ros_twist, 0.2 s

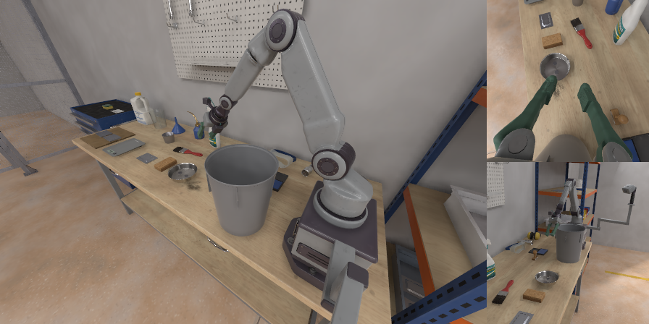R 536 -71 273, 66 -8 -74, -40 -88 -26, 38. Camera 49 386 566, 45 -69 -56, -84 -55 0

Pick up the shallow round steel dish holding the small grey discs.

twist: {linear: {x: 0.141, y: -0.007, z: -0.179}, angular: {x: 0.18, y: -0.06, z: 0.03}}
gripper: {position: 0.038}
